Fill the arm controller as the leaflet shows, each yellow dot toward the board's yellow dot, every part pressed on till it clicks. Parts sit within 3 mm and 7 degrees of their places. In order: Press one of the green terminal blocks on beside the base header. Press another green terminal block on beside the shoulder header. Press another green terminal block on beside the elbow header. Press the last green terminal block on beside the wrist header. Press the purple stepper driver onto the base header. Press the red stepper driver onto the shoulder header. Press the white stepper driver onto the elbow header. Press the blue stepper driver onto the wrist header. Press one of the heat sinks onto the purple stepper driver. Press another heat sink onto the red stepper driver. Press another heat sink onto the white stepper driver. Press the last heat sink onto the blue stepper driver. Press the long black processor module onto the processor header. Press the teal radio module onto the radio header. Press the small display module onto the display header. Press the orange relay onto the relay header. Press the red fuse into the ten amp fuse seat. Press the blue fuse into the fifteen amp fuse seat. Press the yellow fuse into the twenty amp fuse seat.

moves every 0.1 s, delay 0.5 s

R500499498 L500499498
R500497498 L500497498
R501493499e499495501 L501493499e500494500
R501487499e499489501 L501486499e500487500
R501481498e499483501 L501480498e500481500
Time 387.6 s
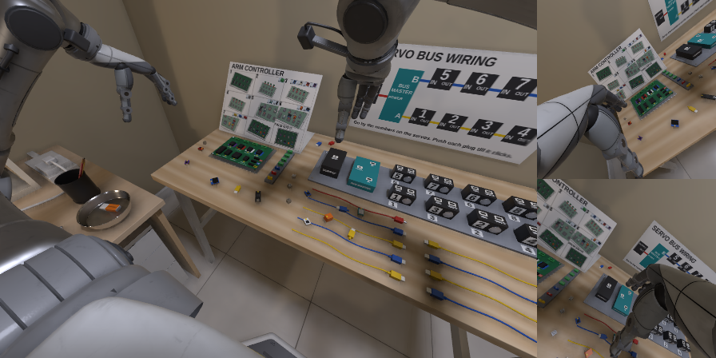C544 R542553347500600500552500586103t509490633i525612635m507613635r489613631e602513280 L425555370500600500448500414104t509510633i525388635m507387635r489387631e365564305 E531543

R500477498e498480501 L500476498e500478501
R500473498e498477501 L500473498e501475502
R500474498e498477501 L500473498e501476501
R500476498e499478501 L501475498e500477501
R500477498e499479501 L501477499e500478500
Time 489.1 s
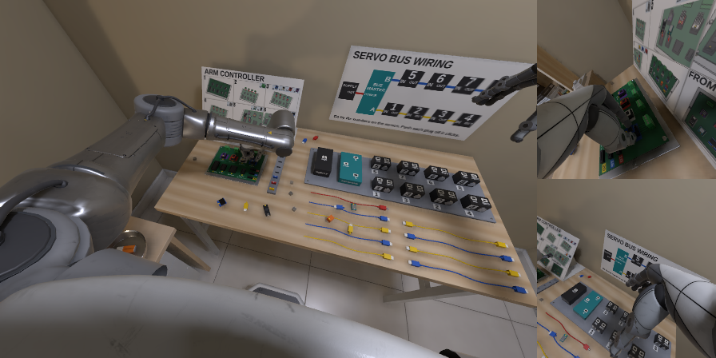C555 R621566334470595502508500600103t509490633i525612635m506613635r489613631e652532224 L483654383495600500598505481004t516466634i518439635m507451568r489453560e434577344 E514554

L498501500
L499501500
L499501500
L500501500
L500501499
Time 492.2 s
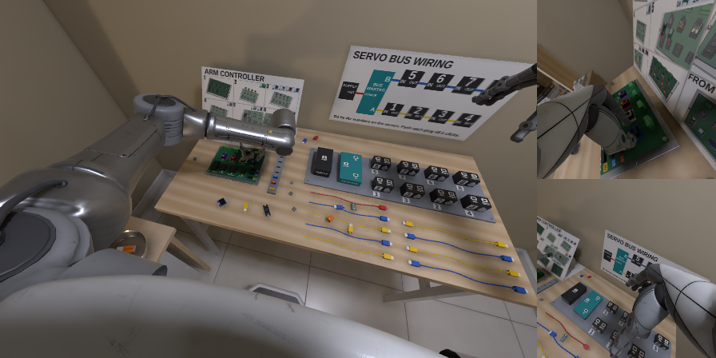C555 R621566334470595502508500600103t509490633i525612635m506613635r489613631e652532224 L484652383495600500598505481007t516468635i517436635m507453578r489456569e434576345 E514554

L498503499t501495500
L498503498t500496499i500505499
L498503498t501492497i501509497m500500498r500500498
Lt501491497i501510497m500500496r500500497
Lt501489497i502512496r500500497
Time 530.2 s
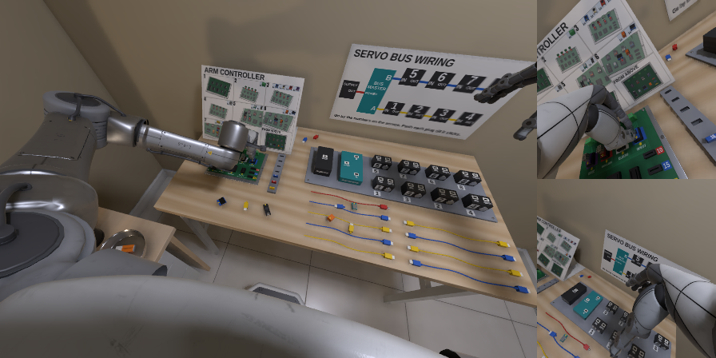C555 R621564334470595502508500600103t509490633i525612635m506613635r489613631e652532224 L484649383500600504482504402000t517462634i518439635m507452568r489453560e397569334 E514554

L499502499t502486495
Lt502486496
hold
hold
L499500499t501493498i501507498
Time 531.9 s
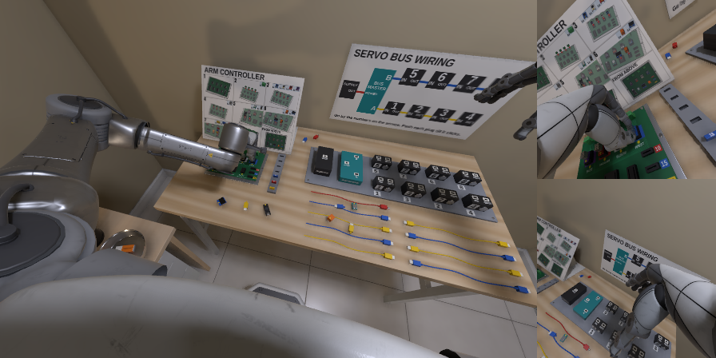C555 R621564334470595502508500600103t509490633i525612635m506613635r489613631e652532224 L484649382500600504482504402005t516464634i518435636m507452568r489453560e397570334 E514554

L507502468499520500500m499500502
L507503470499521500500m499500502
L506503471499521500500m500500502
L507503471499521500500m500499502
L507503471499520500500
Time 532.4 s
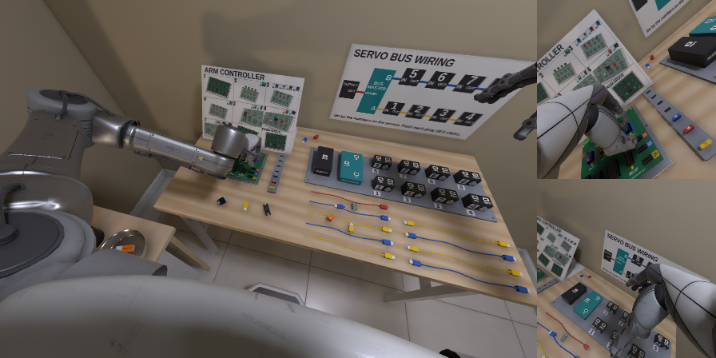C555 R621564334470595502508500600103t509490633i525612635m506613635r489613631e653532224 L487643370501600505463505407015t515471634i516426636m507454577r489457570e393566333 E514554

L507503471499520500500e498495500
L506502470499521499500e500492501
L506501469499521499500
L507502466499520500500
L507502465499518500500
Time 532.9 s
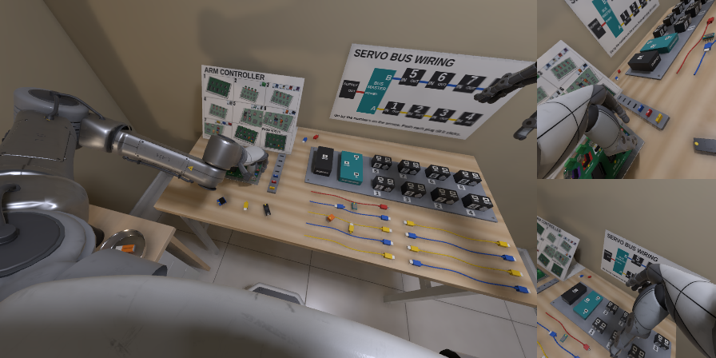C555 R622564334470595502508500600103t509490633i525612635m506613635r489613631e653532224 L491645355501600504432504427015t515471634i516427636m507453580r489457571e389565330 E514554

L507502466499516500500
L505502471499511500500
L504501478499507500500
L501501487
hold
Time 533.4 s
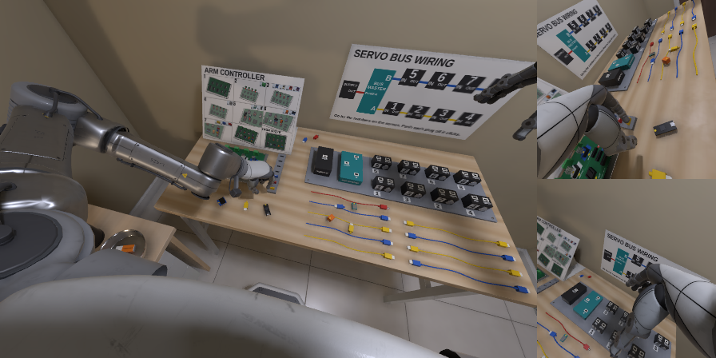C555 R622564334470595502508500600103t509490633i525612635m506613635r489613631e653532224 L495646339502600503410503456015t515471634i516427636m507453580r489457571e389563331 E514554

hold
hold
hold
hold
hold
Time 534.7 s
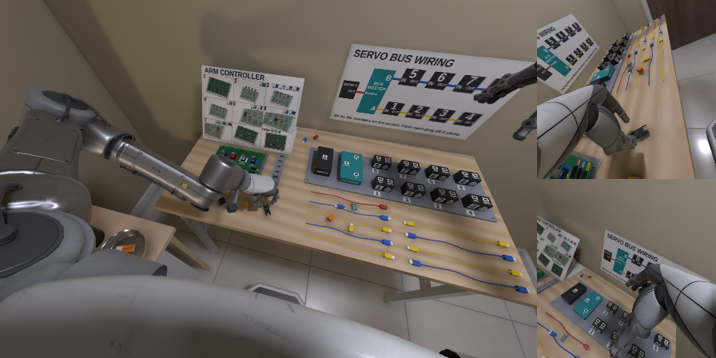C555 R622564334470595502508500600103t509490633i525612635m506613635r489613631e652532224 L498650328503600502405503470015t515471634i516427636m507453580r489457571e391566331 E514554

L499504499i500507500
L500502499t501494500i501507500
L500501499t501494500i501507500
Lt501493500i501507500
L499501499t501494499i500504499
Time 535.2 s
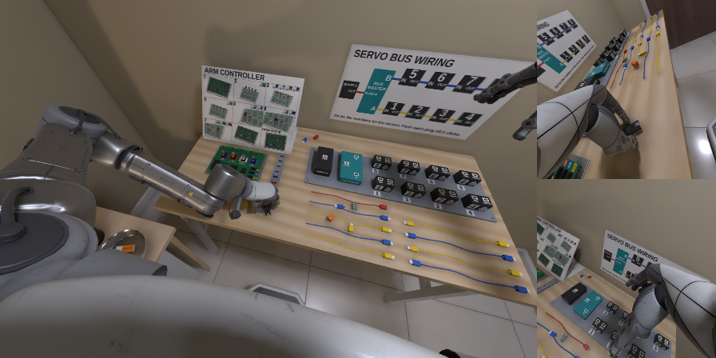C555 R622564334470595502508500600103t509490633i525612635m506613635r489613631e653532225 L499658327503600502405503470014t515471634i516429636m507453580r489457571e392574330 E514554

L499501499t501492498i501506498m500500499
Lt501488496i501510496m500500497r500500498
Lt502485495i502513495m500500496r500500497
Lt501485496i502512496
L499494499t501485496m500500497r500500497
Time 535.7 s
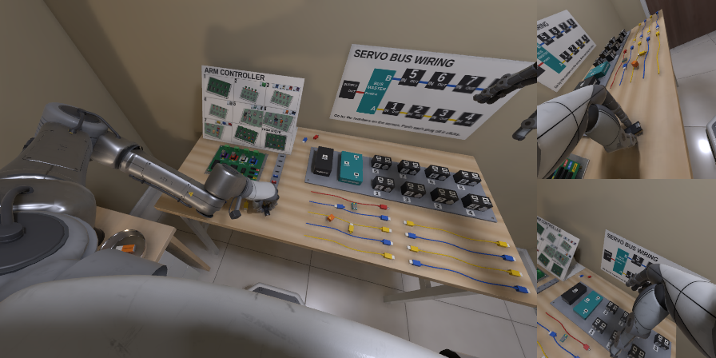C555 R622564334470595502508500600103t509490633i525612635m506613635r489613631e653532225 L498658327503600502405503470008t515469636i517438637m507453580r489457571e392574330 E514554

L499486499t501486496m500500497r500500497
L500479499500498500500t501486496m500500497r500500497
L499477499500495500500t501487496m500500497r500499497
L496476502500491500500t501487496i502513495m500500497r500499497
L491478506500487500500t501487497m500500497r500499497
L485482511500482500500t501487497m500500497
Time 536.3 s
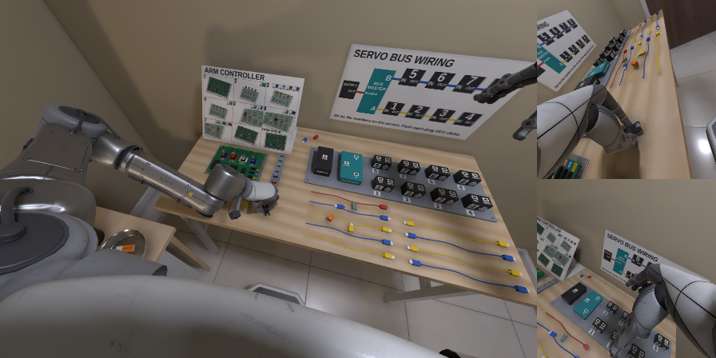C555 R622564334470595502508500600103t509490633i525612635m506613635r489613631e652532224 L498657327503600502405503470006t516467634i517438636m507453576r489457568e392574330 E514554

L480487516501478500500t501486497m500500497r500499498e487499490
L477492519501474500500t501486496i502512496m500499497e488502490
L476497520500471500500t501486496r500498499e490505491
L477499520500470500500t501486496e494508493
L478500520500470500500t501487496e498510495
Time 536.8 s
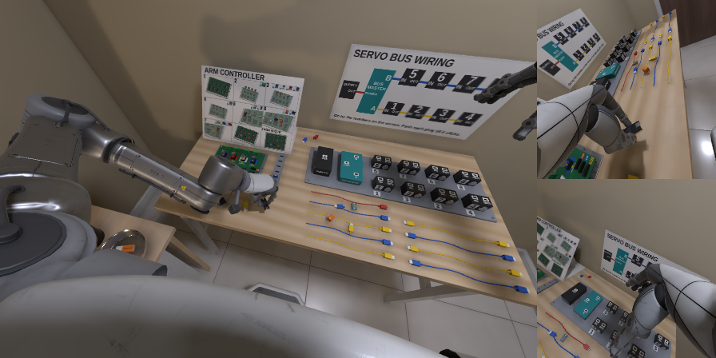C555 R621564334470595502508500600103t509490633i525612635m506613635r489613631e652532224 L497646328503600502409503459006t516467634i517439636m507452571r489455562e389568330 E514554

L479500519501470500500t501487496e501510498
L479500519501469501500t500487496
L479501518501469501500t500487497
L479501518500470501500t500487497
L479500519500470501500t500487497e509508505
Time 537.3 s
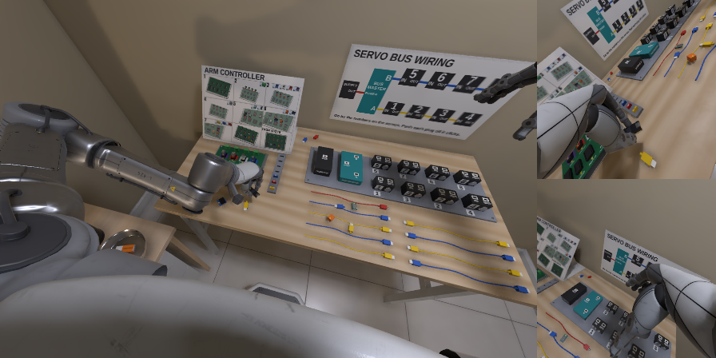C555 R622564334470595502508500600103t509490633i525612635m506613635r489613631e653532224 L486642338502600502437503423006t516467635i517438636m507451568r489453560e383569325 E514554

L479499519500469501500t500487496e511506507
L480499518501469501500t500487496e511507507
L480499517501469501500t500487496
L481500517500470501500t500487496
L480501518500470501500t500487496
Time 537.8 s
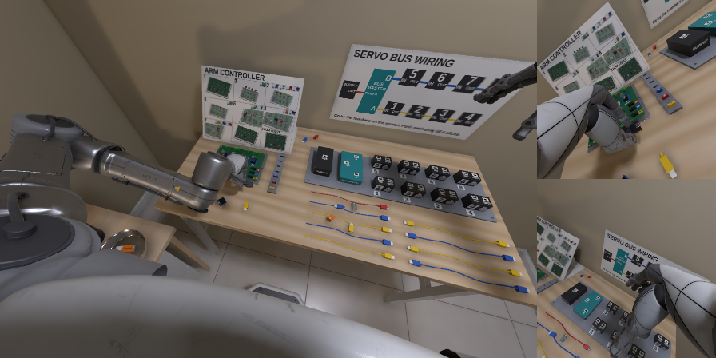C555 R622564334470595502508500600103t509490633i525612635m506613635r489613631e653532224 L476643348501600503485503401006t516467635i517438636m507451568r489453560e384574324 E514554

L479501518500469501500t500487497e510508505
L477500519500469501500t500487497e510506505
L477499520500470500500t500487497e509504505
L476500521500470500500t500487496e509503505
L476501522500471501500t500487496e509494509
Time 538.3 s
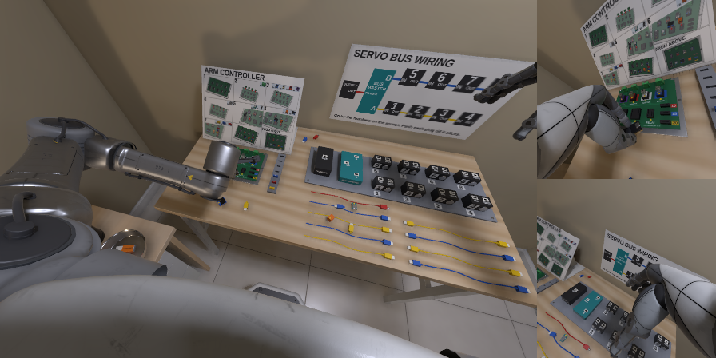C555 R622564334470595502508500600103t509490633i525612635m506613635r489613631e652532224 L465642358499600503538503408006t516467634i517438636m507451568r489453560e388578326 E514554

L476502522500473501500t500487496e509492509
L478505520500477500500t500487496e508498506
L482510516500481500500t500487496e507505503
L487513510500486500500t500487497
L494514504500491500500t500487497
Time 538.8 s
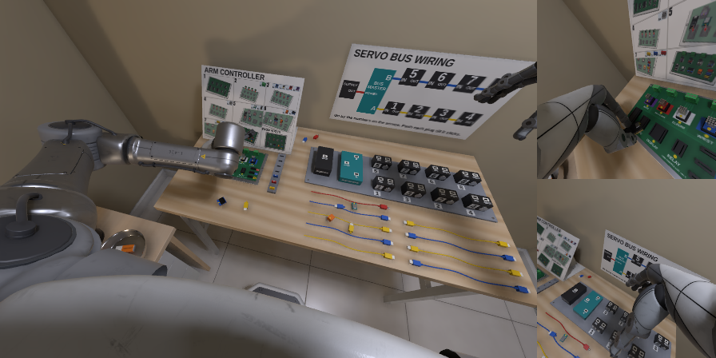C555 R621564334470595502508500600103t509490633i525612635m506613635r489613631e652532224 L454643368498600502580502440006t516467635i517438636m507451568r489453560e391580327 E514554

L498511500501495501500t500487497
Lt500487496i502513495
Lt500487496
Lt500487496
L499500499t500486497
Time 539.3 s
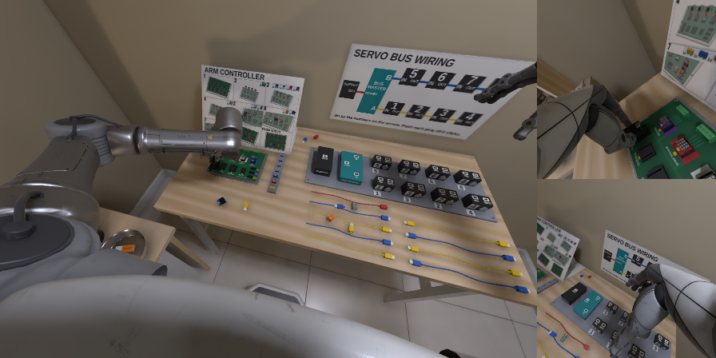C555 R621564334470595502508500600103t509490633i525612635m506613635r489613631e653532224 L445647377498600500597502475006t516467634i517438636m507451568r489453560e394580329 E514554

Lt500486497i502512496
Lt500486497
Lt500486496
Lt500486496
Lt499487496
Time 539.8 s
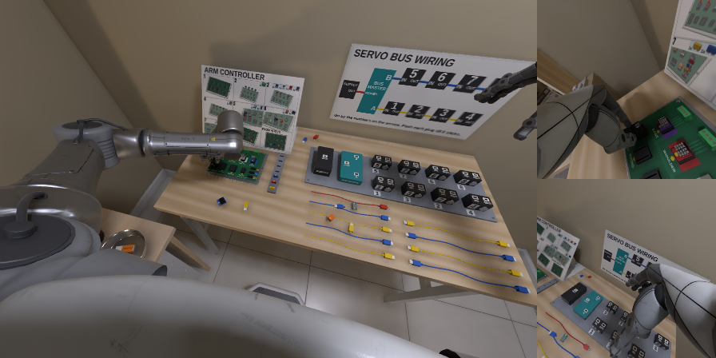C555 R621564334470595502508500600103t509490633i525612635m506613635r489613631e652532224 L444650378497600501598503479007t516468634i517439635m507451568r489453560e395582329 E514554

Lt499487496
Lt499487496
L499500499t499487496i502513495
L499502498501501500500t499487496
L500505498t499487496
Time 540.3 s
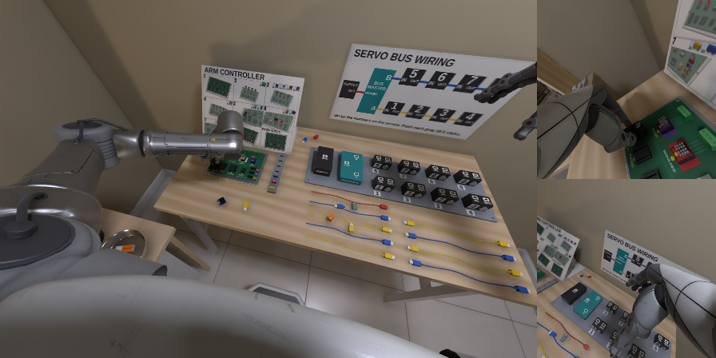C555 R621564334470595502508500600103t509490633i525612635m506613635r489613631e652532224 L444650378497600501598503479006t516467635i517438636m507451568r489453560e396582329 E514554

L500505499t499486497
L499503500t499486497i502512496
L499501500t499486496
L499501499t499486496
Lt499486496
Lt499487496
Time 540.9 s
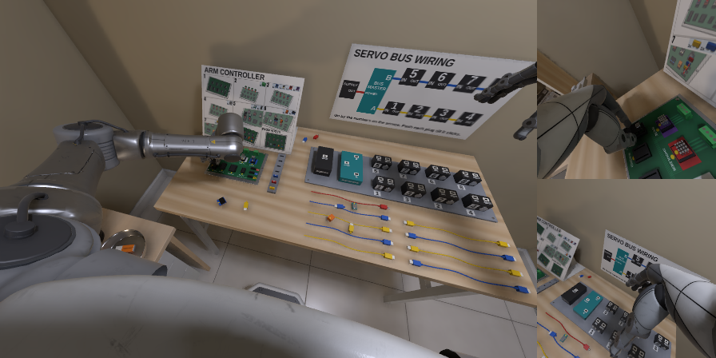C555 R621564334470595502508500600103t509490633i525612635m506613635r489613631e652532224 L444651377497600502598503478007t516468634i517439635m507451568r489453560e395583329 E514554

Lt499487496
L499501499t499487496
Lt499487496
Lt499487496
Lt499487496
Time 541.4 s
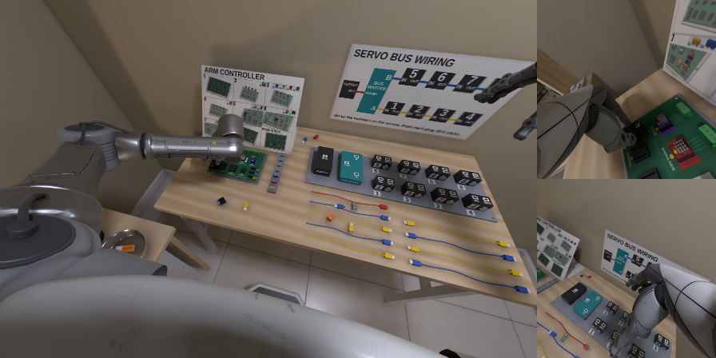C555 R621564334470595502508500600103t509490633i525612635m506613635r489613631e652532224 L444652377497600502598504478006t516467635i517438636m507451567r489453560e396583329 E514554

Lt499487497
Lt499487497
L499499499t499493499i501507498
L500498500t500500499i500499500
hold
Lt500501500
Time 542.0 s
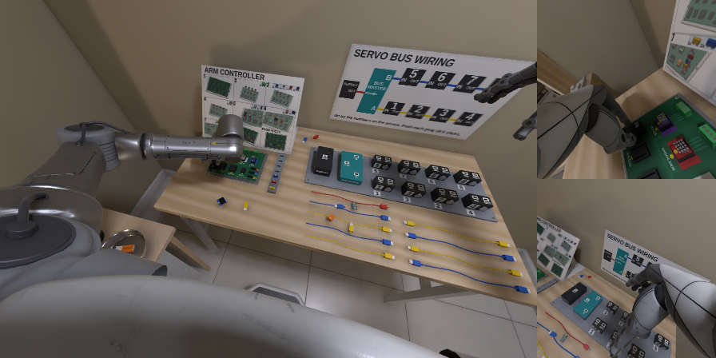C555 R621564334470595502508500600103t509490633i525612635m506613635r489613631e652532224 L444652377497600502598504478006t516467634i517438636m507451567r489453560e396583329 E514554

Lt500501500i500500499
Lt500501500i500499500
Lt499504500i499495500m500500501
L499497499i499492500m500500502r500502505
L499495499t500501500i499494500m500502508r500501505
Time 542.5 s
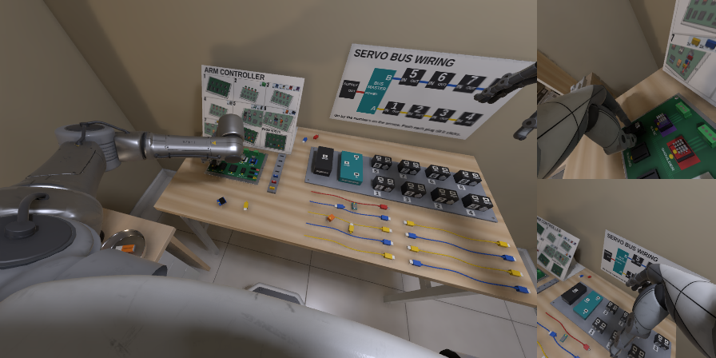C555 R621564334470595502508500600103t509490633i525612635m506613635r489613631e652532224 L444652377497600502598503478009t515469634i517436636m507451567r489453560e396583329 E514554

L500492500t500499500m500501505r500501506
L501493500t501494500i500506500m500501510r500502507
L501495500t501494500
L501498499t501494500i501507500
Lt501495500i501506500
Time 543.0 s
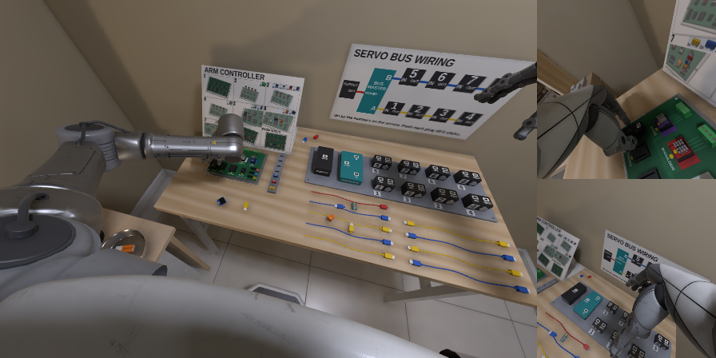C555 R621564334470595502508500600103t509490633i525612635m506613635r489613631e652532224 L444652377497600502598503478016t515473634i516430636m507451569r489455563e396583329 E514554

L500501499t501496500i501506500
L499504499t501496500i501507500
L499506499t501496500i501506499
L499507499t501496500
L500507498t501495500i500502499
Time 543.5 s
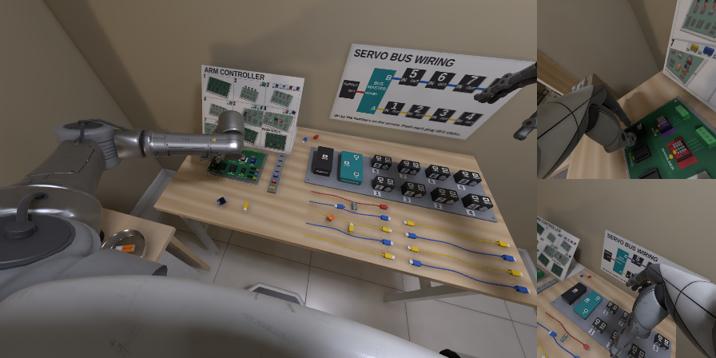C555 R621564334470595502508500600103t509490633i525612635m506613635r489613631e652532224 L445649378497600502598504478005t516466634i517436636m507453580r489457571e396582329 E514554

L500508498t501495500
L500509498t501494500
L499508499t501496498i501506498m500500499
Lt501492497i502510497m500500497r500500498
Lt501492497m500500496r500500497
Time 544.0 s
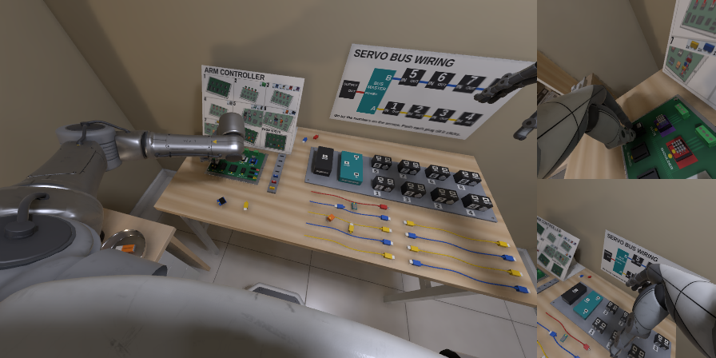C555 R621564334470595502508500600103t509490633i525612635m506613635r489613631e652532224 L445651378497600502598504478000t517461635i518442636m507453581r489457571e396583329 E514554

Lt501492497r500500497
Lt501492498m500500497r500500497
Lt500493498m500500497r500500497
L500501499t500495499i501506498
L500492500t499503499i499498499m500500502r500500502
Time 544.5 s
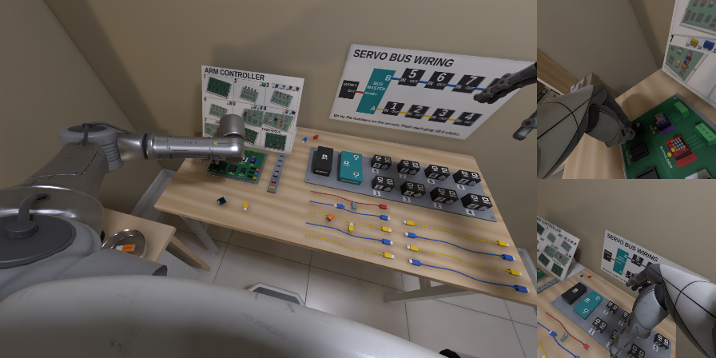C555 R621564334470595502508500600103t509490633i525612635m506613635r489613631e652532225 L445652378497600502598504478000t517459635i518442636m507453579r489457570e396584330 E514554

L504483499500502500500t498511500i498489500m500500505r500500505
L511476496500506500500t498514500i498485500m500500506r500500505e502486507
L521478491500512500500m500500502e506479512
L531485488500517500500m500500501e512482514
L541493486500521500500e518493513
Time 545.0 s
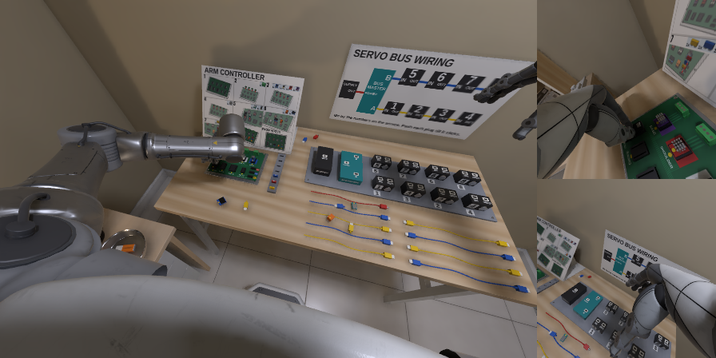C555 R622564334470595502508500600103t509490633i525612635m506613635r489613631e652532225 L445652378497600502598504478000t517457634i518442636m507453574r489457566e396584329 E514554

L548498484499525500500e523503511
L549501483499529500500e523504510
L548503483500531500500e521502509
L545503482500531499500e519500508
L545501482500531499500e517499508
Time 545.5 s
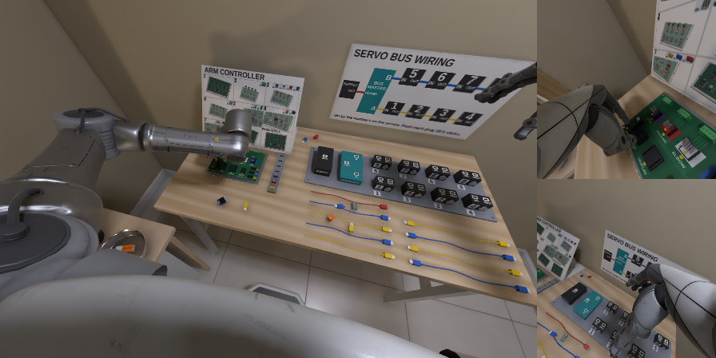C555 R622564334470595502508500600103t509490633i525612635m506613635r489613631e652532224 L456643374497600503592504460014t515470634i516428635m507453580r489457571e398577333 E514554

L543500483500532499500e515498507
L542500485500532499500e515496507
L540501486500532499500e513494506
L539501486500532499500e511496505
L537501486500532499500e508501502
